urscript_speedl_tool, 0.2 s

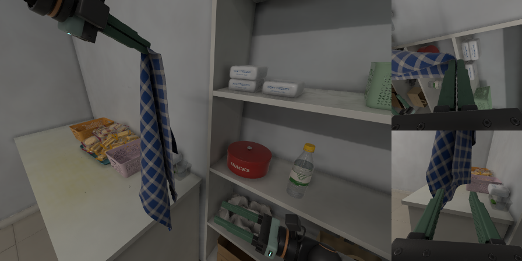R 73 386 314, -87 -3 50, 50 -1 87, 44. L -114 -24 394, 52 38 76, 35 -91 22, 2. Head -5 24. Camera 1336, 0 41 91, 100 0 0

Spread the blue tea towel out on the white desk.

speedl(in_tool([0.017, 0.006, 0.004, 0.00, 0.00, 0.00]), a=5) # right
rq_move(115) # right
speedl(in_tool([0.009, 0.024, -0.009, -0.12, 0.05, -0.32]), a=5) # left
rq_move(239) # left
set_head([0.00, 0.00])
